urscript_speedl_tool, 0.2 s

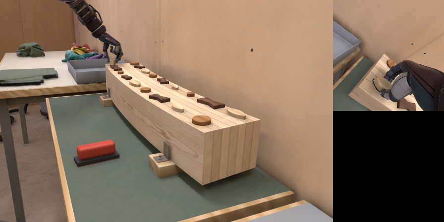R -230 193 1312, -1 100 -1, 97 1 23, 20, tips 12 22 104, 21 54 106, 6 54 105, -8 36 47, -18 35 43. Base. Camera 1126, 0 31 95, 100 -1 0

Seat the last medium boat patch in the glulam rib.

speedl(in_tool([-0.001, 0.008, 0.025, 0.00, 0.00, 0.09]), a=5)
rq_move(240)
set_thumb([-0.004, -0.009, 0.005])
set_index([0.000, 0.000, 0.000])
set_middle([0.000, 0.000, 0.000])
set_ring([0.000, 0.000, 0.000])
set_little([0.000, 0.000, 0.000])
set_base([0.000, 0.000, 0.00])
